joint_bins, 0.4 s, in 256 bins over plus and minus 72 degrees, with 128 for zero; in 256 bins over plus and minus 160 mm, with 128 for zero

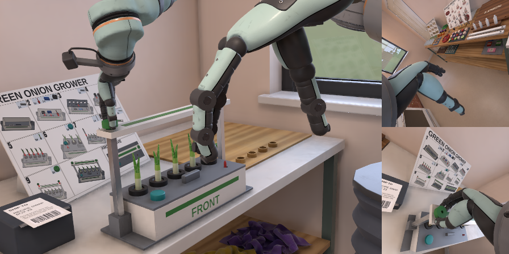R joints 97 74 -106 99 -139 116 -79, 462 -412 237, 1 0 -100, -12 -99 0, 24, tips 12 20 105, 20 57 106, 6 56 106. L joints 71 48 -43 119 103 -131 119, 458 115 334, 0 0 -100, -100 0 0, 81, tips 13 10 103, 18 -89 104, 3 -90 105. Torso joints 358. Base. Camera 628 387 421, -37 -90 -25, -92 39 -5

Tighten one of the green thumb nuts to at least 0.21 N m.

123 113 130 87 148 160 155 15 131 154 117 127 116 123 127 117 122 128 128 128 128 128 128 128 255 128 128 128 128 128 128 128 128 128 128 128 128 128
